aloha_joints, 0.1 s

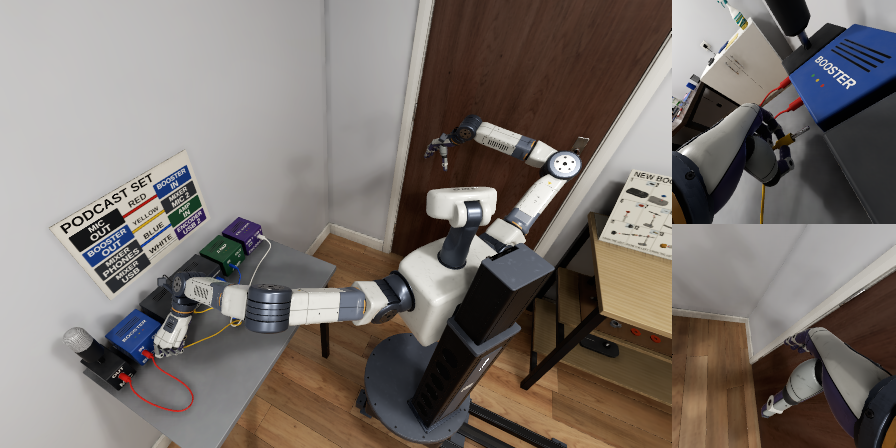R joints -10 127 30 102 112 -64 31, 517 -341 232, 0 0 -100, 100 0 0, 96, tips 15 -12 123, 21 106 124, 4 106 125, -13 107 122, -28 104 102. L joints 2 121 -38 79 -91 76 -70, 273 794 33, -3 6 -100, 60 -80 -6, 1, tips 18 -35 106, 18 -58 107, 7 -45 63, -10 -43 56, -22 -42 51. Torso joints 429. Base. Camera -331 564 939, 66 -33 -68, -45 -89 0
[0.033, 2.110, -0.660, 1.378, -1.596, 1.323, -1.219, 0.02, 0.018, -0.035, 0.106, 0.018, -0.058, 0.107, 0.007, -0.045, 0.063, -0.010, -0.043, 0.056, -0.022, -0.042, 0.051, -0.177, 2.225, 0.527, 1.775, 1.950, -1.117, 0.536, 1.00, 0.015, -0.012, 0.123, 0.021, 0.106, 0.124, 0.004, 0.106, 0.125, -0.013, 0.107, 0.122, -0.028, 0.104, 0.102, 0.429, 0.000, 0.000, 0.000]

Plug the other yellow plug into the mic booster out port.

[0.031, 2.108, -0.658, 1.374, -1.596, 1.323, -1.221, 0.00, 0.019, -0.051, 0.097, 0.022, -0.042, 0.097, 0.007, -0.045, 0.063, -0.010, -0.044, 0.055, -0.022, -0.042, 0.051, -0.177, 2.225, 0.527, 1.775, 1.951, -1.117, 0.536, 1.00, 0.015, -0.012, 0.123, 0.021, 0.106, 0.124, 0.004, 0.106, 0.125, -0.013, 0.107, 0.122, -0.028, 0.104, 0.102, 0.429, 0.000, 0.000, 0.000]
